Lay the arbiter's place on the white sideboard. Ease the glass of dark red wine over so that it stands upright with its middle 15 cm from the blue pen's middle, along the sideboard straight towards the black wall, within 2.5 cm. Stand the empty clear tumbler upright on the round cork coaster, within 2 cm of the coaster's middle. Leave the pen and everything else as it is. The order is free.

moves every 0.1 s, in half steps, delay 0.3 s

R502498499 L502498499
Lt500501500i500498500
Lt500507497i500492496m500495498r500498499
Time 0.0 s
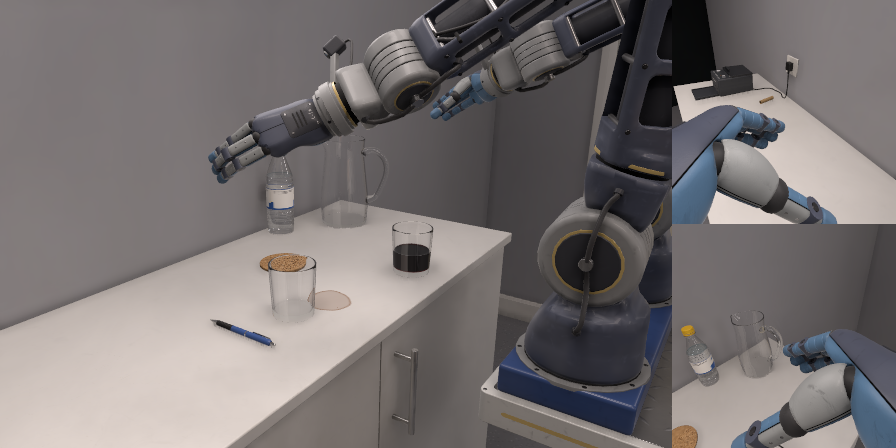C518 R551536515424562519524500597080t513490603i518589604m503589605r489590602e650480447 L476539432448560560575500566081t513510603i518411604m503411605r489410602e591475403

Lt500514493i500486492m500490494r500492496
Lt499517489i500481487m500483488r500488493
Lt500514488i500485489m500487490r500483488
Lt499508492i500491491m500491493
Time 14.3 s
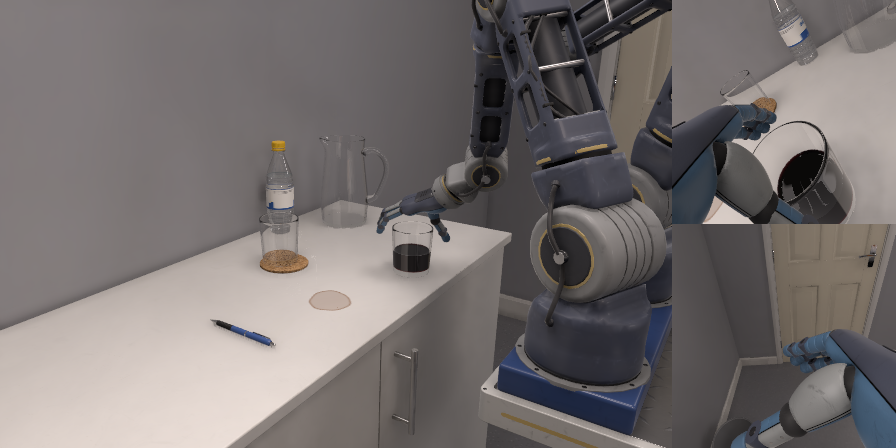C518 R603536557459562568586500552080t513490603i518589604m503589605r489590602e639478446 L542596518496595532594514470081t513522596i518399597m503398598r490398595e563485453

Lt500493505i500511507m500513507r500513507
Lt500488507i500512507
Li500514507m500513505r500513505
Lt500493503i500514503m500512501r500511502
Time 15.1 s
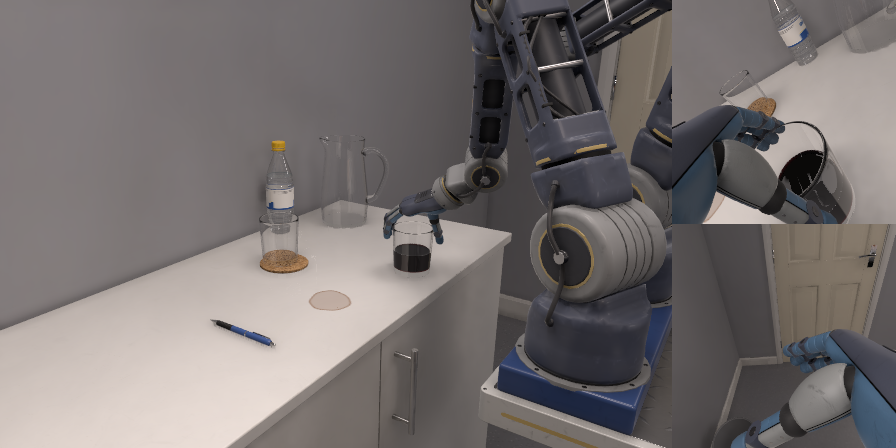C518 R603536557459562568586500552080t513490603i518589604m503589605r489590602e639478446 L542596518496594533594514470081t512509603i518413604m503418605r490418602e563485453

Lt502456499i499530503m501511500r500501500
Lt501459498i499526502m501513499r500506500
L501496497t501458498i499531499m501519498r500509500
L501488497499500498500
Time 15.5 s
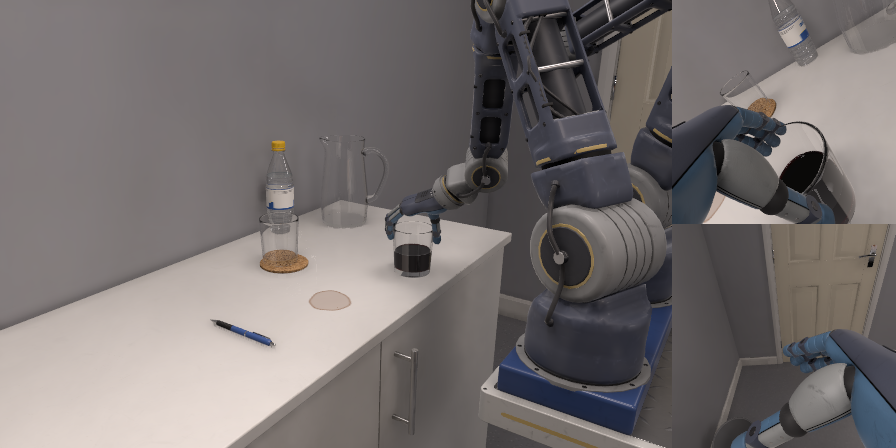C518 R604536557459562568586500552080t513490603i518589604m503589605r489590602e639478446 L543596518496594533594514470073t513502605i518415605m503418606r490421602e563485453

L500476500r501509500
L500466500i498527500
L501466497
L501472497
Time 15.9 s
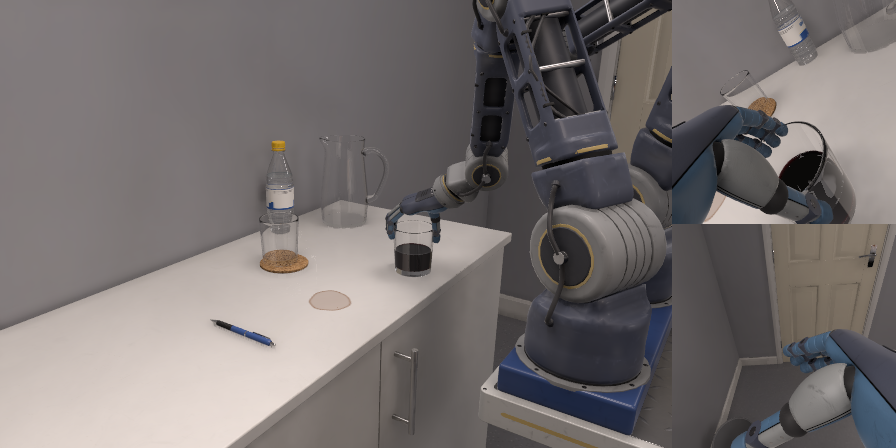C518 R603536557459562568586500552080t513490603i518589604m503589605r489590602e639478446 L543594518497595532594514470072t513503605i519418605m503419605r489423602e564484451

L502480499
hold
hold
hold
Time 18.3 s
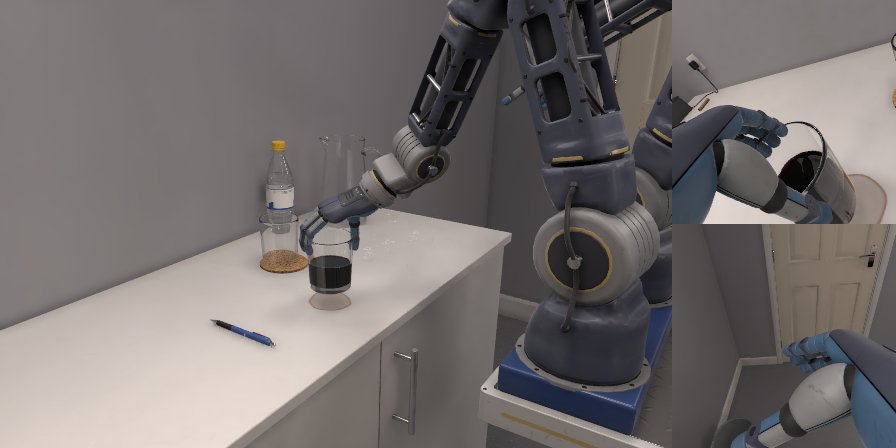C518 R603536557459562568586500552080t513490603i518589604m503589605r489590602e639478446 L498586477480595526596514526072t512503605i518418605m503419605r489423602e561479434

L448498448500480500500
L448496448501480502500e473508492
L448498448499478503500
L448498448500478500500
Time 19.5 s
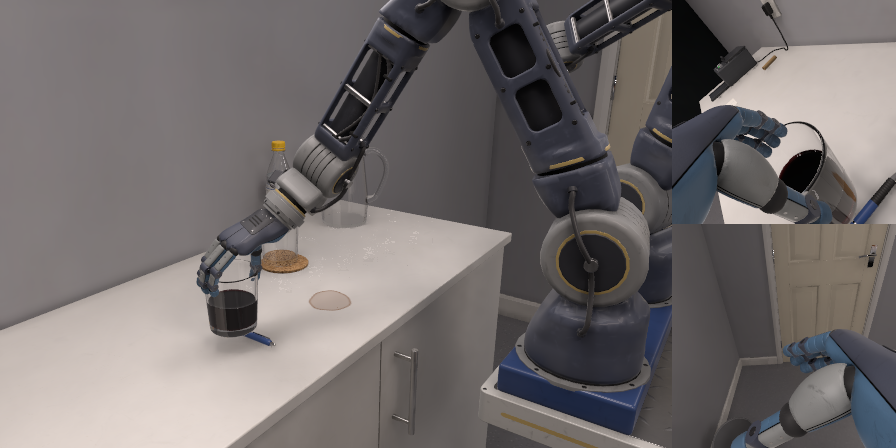C518 R603536557459562568586500552080t513490603i518589604m503589605r489590602e639478446 L461587444470594514573513567072t512503605i518418605m503419605r489423602e543485433

L449502452498482501500
L453506455500482500500
L460508461501484502500
L468512470501488502500
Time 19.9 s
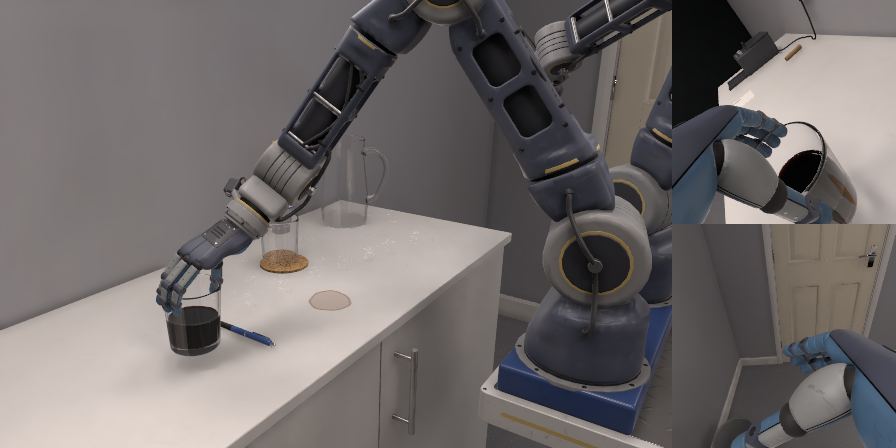C518 R603536557459562568586500552080t513490603i518589604m503589605r489590602e639478446 L451588434469595509563514576072t512503605i518418605m503419606r489423602e537488432

L481518482500492500500
L493520490
L498516496
L501512497
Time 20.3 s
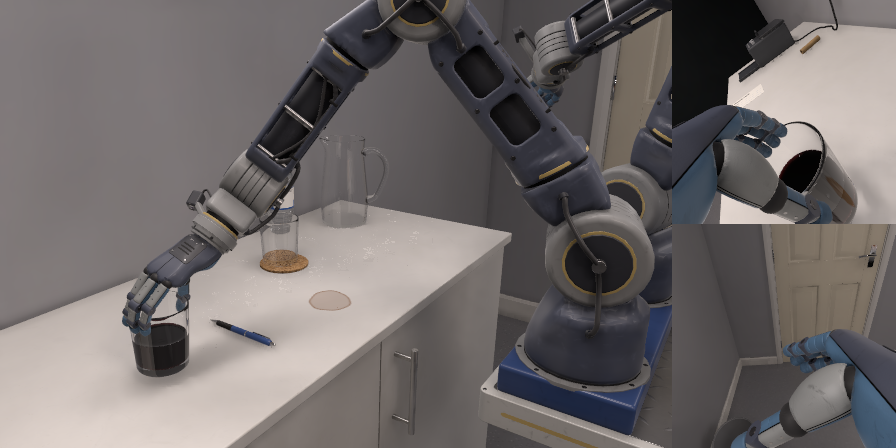C518 R603536557459562568586500552080t513490603i518589604m503589605r489590602e639478446 L442592426468594506555513583072t512503605i518418605m503419606r489423602e529493432

L502504499
Lt500460498
hold
hold
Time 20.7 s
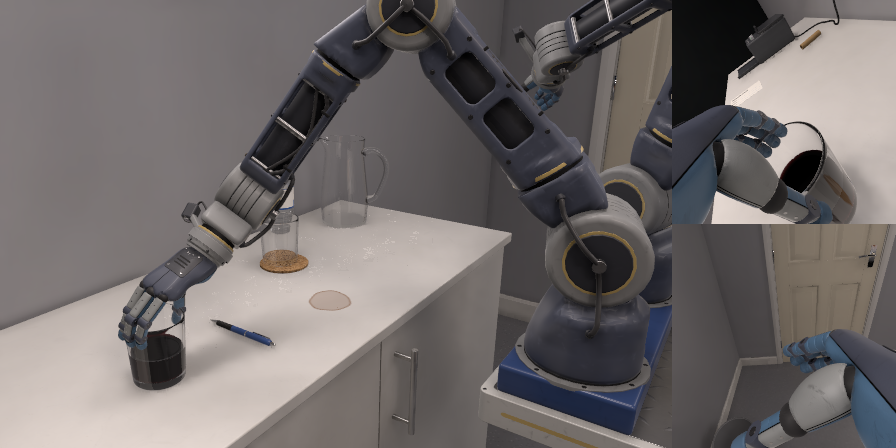C518 R603536557459562568586500552080t513490603i518589604m503589605r489590602e639478446 L441595426468594505554514583072t512503605i518418605m503419605r489423602e526495433

L502496499
hold
hold
hold
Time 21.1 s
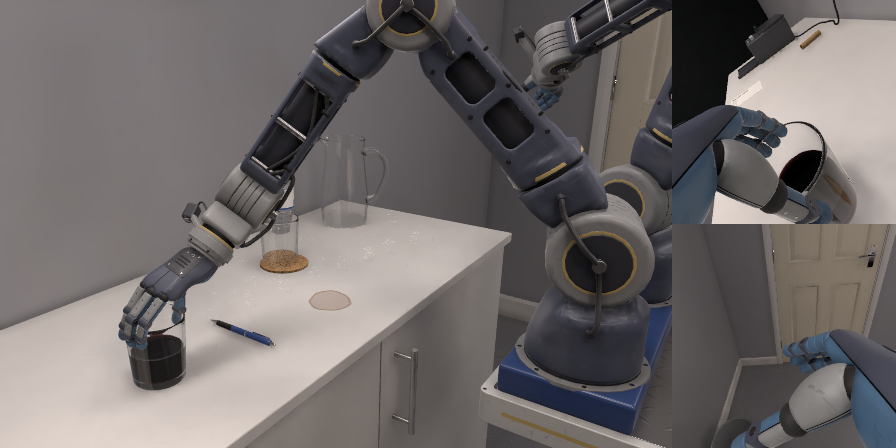C518 R603536557459562568586500552080t513490603i518589604m503589605r489590602e639478446 L441595426468595505554514583072t512503605i518418605m503419605r489423602e526495433

L502496499
Lt499461498i498527500
hold
hold
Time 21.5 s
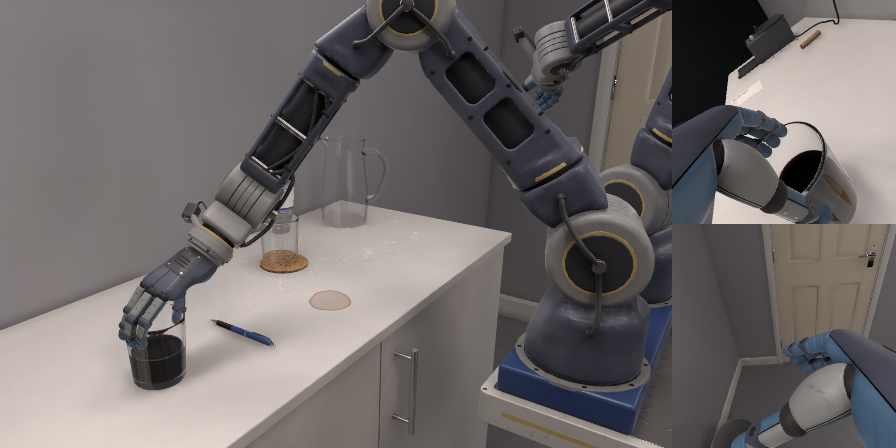C518 R603536557460562568586500552080t513490603i518589604m503589605r489590602e639478446 L441595426468595505554514583072t512503605i518418605m503419605r489423602e526495433

L502498499t499472501i498519501m501513499r502507501
Lt500492501i499505501m500504500r501502500
Lt500501500i500499500m500499500r500499500
Lt500502500i500497500m500496500r500496500
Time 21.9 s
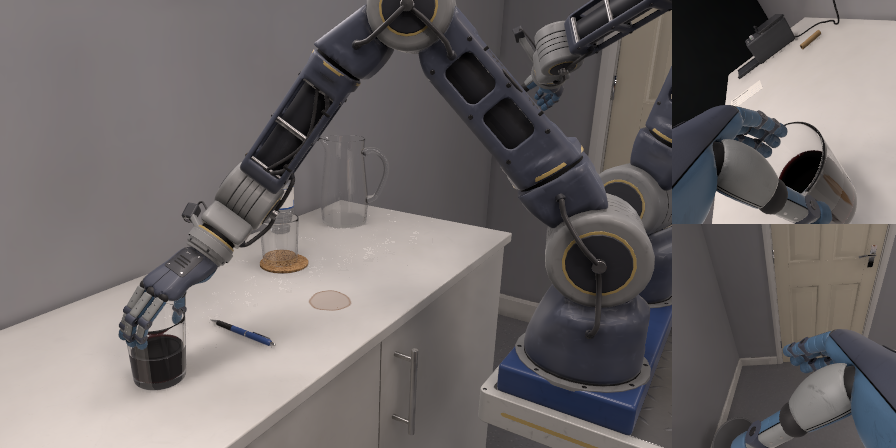C518 R603536557459562568586500552080t513490603i518589604m503589605r489590602e639478446 L441595426468595505554514583072t512503605i518418605m503419605r489423602e526495433

Lt500504500i500495500m500494500r500494500
Lt499513494i499486495m501484495r501485497
Lt499514493i499487494m501487496r500483495
Lt501509495i500492496m501492497r500488496
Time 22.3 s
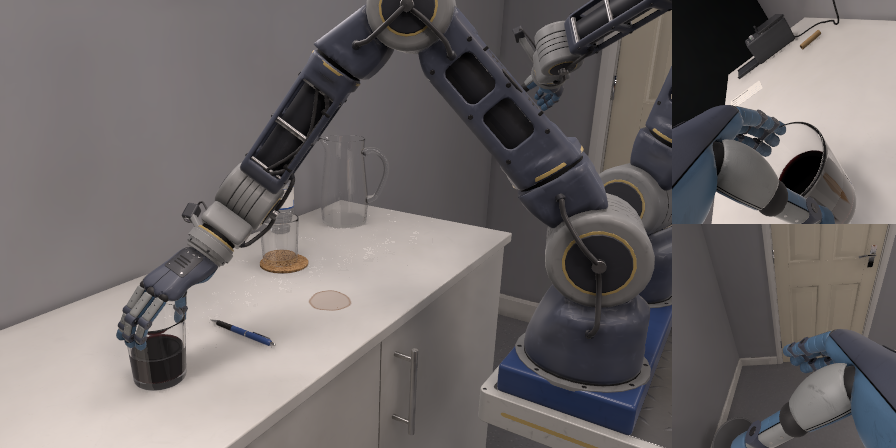C518 R603536557459562568586500552080t513490603i518589604m503589605r489590602e639478446 L441595426468595505554514583081t512508604i518412604m502415606r489419603e526495433

Lt501501499i500500499
hold
Lt501498501
hold
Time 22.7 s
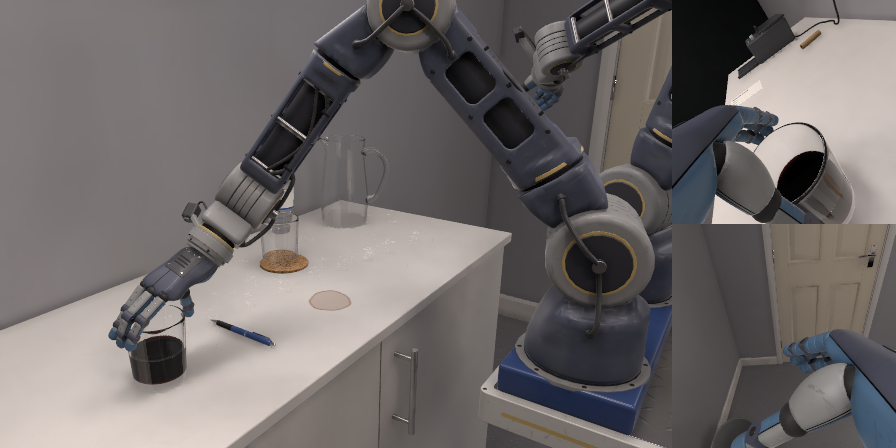C518 R603536557459562568586500552080t513490603i518589604m503589605r489590602e639478446 L441595426468595505554514583081t512520598i517402599m503403602r489403598e526495433

L502496499
L502486499
L503470497
L505450496
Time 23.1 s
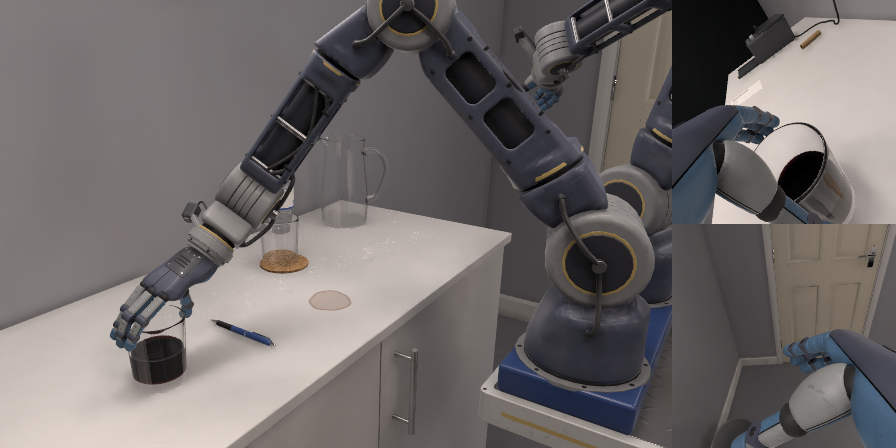C518 R603536557459562568586500552080t513490603i518589604m503589605r489590602e639478446 L441595426468595506554514583081t513518599i517403600m503403602r489403598e526495433

L512434497
L532424493
L554424484
L568434480
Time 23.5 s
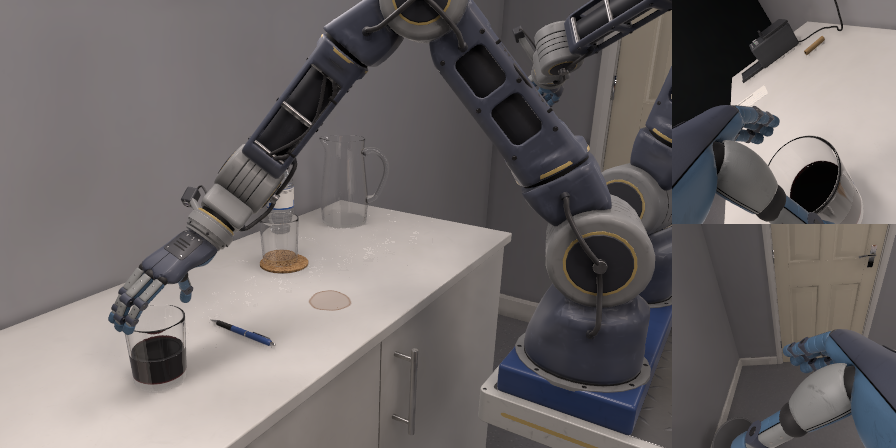C518 R603536557460562568586500552080t513490603i518589604m503589605r489590602e639478446 L442587425468594505554514583081t513518599i517403600m504403602r489403598e530492431

L572446480
L566460481
L556474483
L540484487
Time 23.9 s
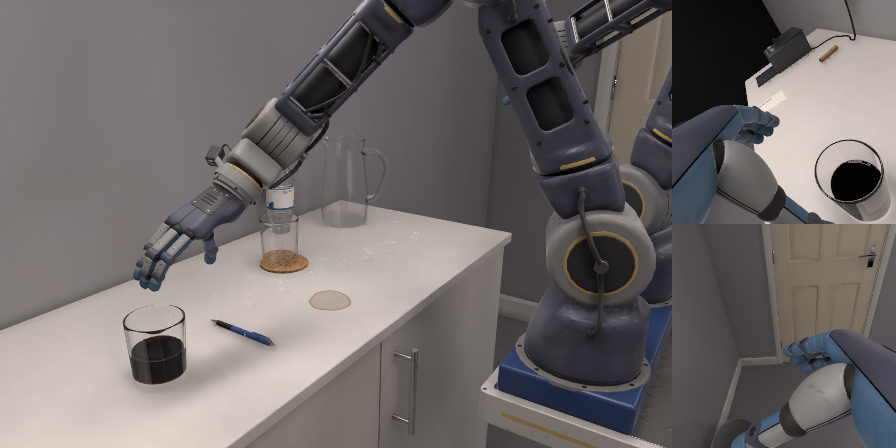C518 R603536557460562568586500551080t513490603i518589604m503589605r489590602e639478446 L456571422467594506554514583081t513518599i517403600m504403602r489403598e549481424

L527490493
L516496496
hold
hold
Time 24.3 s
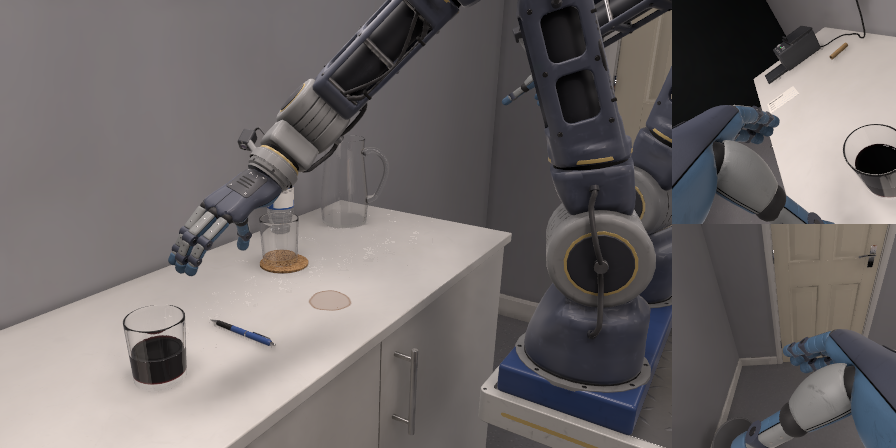C518 R603536557460562568586500552080t513490603i518589604m503589605r489590602e639478446 L464567419468594506554514583081t513518599i517403600m504403602r489403598e557477421

hold
hold
hold
hold
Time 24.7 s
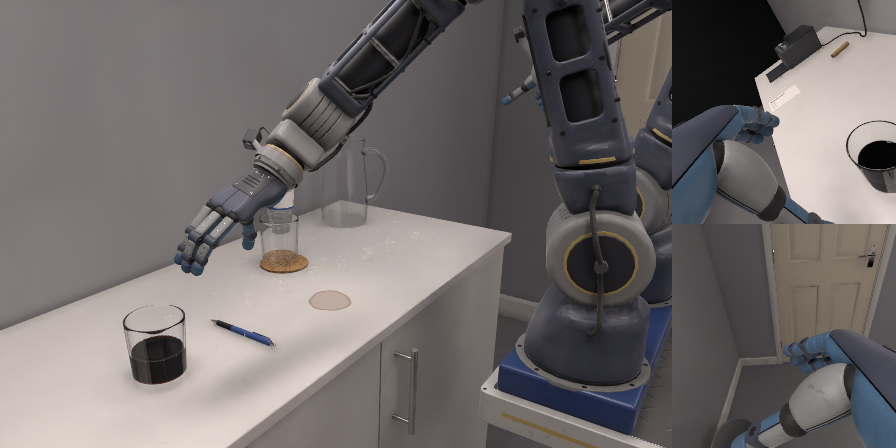C518 R603536557459562568586500552080t513490603i518589604m503589605r489590602e639478446 L466567419468595506554514583081t513518599i517403600m504403602r489403598e559477421

hold
hold
hold
hold
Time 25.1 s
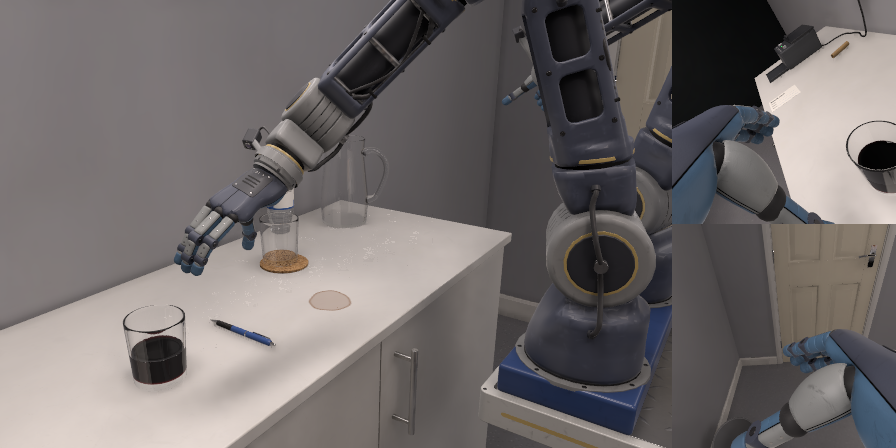C518 R603536557459562568586500552080t513490603i518589604m503589605r489590602e639478446 L466567419468595505554514583081t513518599i517403600m504403602r489403598e559477421

hold
hold
hold
hold
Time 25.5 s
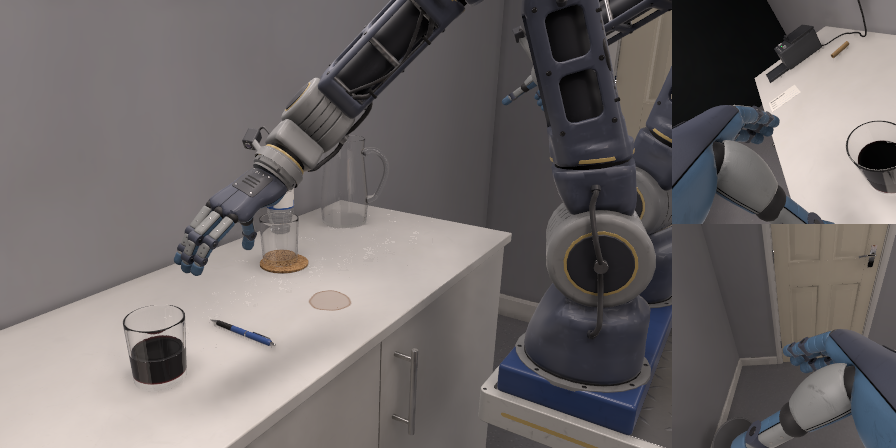C518 R603536557459562568586500552080t513490603i518589604m503589605r489590602e639478446 L466567419468595505554514583081t513518599i517403600m504403602r489403598e559477421

hold
hold
hold
